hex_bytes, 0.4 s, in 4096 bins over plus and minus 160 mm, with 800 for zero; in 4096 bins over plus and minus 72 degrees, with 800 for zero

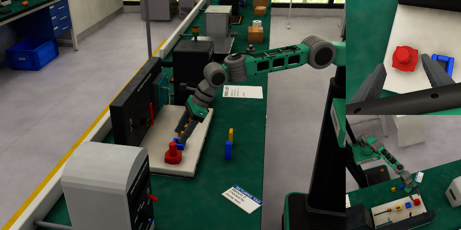R 1 716 1114, -49 87 -9, -18 0 98, 65. Camera 854, -2 49 87, 100 4 0

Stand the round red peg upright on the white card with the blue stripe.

80A7FE9117FB7FE7F97DB
